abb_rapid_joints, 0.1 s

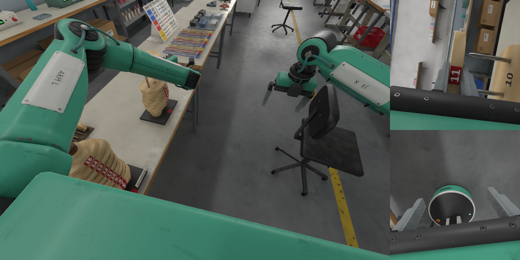R joints 82 41 -75 98 -94 101 -120, 611 -210 1054, 0 1 -100, -9 -100 -1, 110. L joints 99 21 -130 79 -150 109 35, 763 343 1078, 45 89 1, 0 1 -100, 20. Torso joints 674. Base. Camera 130 16 1456, 59 13 -80, 22 -98 0
T_ROB_R: MoveAbsJ [82.2,41.1,-74.6,97.6,-94.5,100.6,-119.8], vmax, fine, tool0;
T_ROB_R: g_MoveTo 110.0;
T_ROB_L: MoveAbsJ [98.6,21.5,-129.5,78.7,-150.4,109.1,35.1], vmax, fine, tool0;
T_ROB_L: g_MoveTo 19.7;
Set_torso [673.6];
Set_base [0.0,0.0,0.0];

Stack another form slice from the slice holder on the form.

T_ROB_L: MoveAbsJ [96.9,21.1,-129.9,77.6,-150.8,108.8,36.2], vmax, fine, tool0;
T_ROB_L: g_MoveTo 0.0;
